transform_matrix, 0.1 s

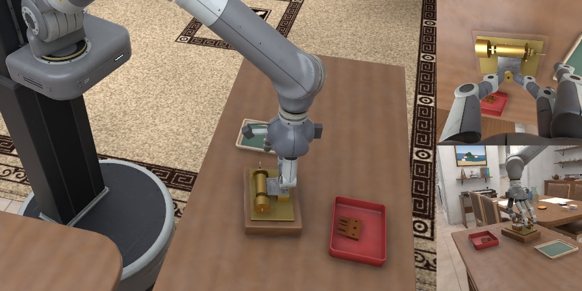R 722 14 107, 0 0 -100, -53 85 1, 17, tips 0 -23 176, 30 98 176, 0 18 178, -30 95 176. Camera 977 -684 898, -38 61 -69, 85 53 0
matrix: -0.849 -0.528 -0.004 0.722 -0.528 0.849 0.004 0.014 0.001 0.005 -1.000 0.107; gripper: 0.017; thumb: 0.000 -0.023 0.176; index: 0.030 0.098 0.176; middle: 0.000 0.018 0.178; ring: -0.030 0.095 0.176

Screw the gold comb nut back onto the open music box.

matrix: -0.849 -0.528 -0.004 0.722 -0.528 0.849 0.004 0.014 0.001 0.005 -1.000 0.104; gripper: 0.002; thumb: 0.000 -0.011 0.172; index: 0.030 0.097 0.176; middle: 0.000 0.001 0.171
